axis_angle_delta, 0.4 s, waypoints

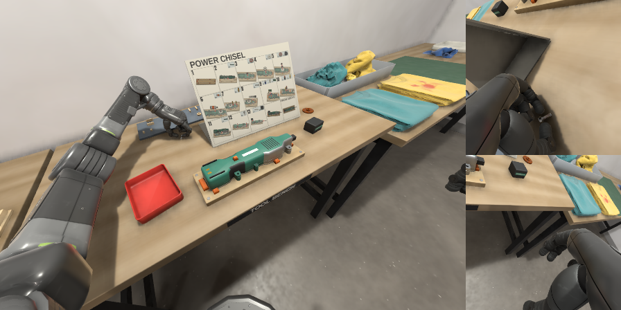R 392 -254 151, 0 0 -100, 100 2 0, 68, tips 15 5 124, 24 88 125, 6 88 125, -10 40 66, -21 39 59. L 589 436 1, 0 0 -100, -30 95 0, 6, tips 18 -32 106, 18 -63 108, 6 -44 74, -10 -40 66, -21 -39 59. Base. Head 20 33. Camera 174 31 387, 67 29 -69, 34 -94 -7

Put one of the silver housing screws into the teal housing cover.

right position: 0.0 0.0 0.0; rotation: 0.47 -0.88 -0.08 0.1; gripper: 6.9; thumb: 0.0 0.0 0.0; index: 0.0 0.0 0.0; middle: 0.0 0.1 0.0; ring: 0.0 0.0 0.0; little: 0.0 0.0 -0.1
left position: -0.2 -0.1 -0.6; gripper: 0.6; thumb: 0.0 0.0 0.0; index: 0.0 0.0 0.0; middle: 0.0 0.0 0.0; ring: 0.0 0.0 0.0; little: 0.0 0.0 0.0
base: 0.0 0.0 0.0
